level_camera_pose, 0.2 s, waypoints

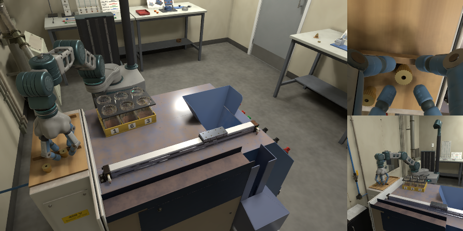R -379 580 544, 0 100 0, 96 0 -26, 43, tips 0 -31 157, 33 0 157, 0 31 157, -32 0 157. Base. Camera 696, 1 62 79, 100 -1 0
R405645386500600500596500474043t500500500i500500500m500500500r500500500 B500500500

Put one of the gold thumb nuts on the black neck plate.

R405647386500600500596500474036t500504499i496500499m500496499r505500498
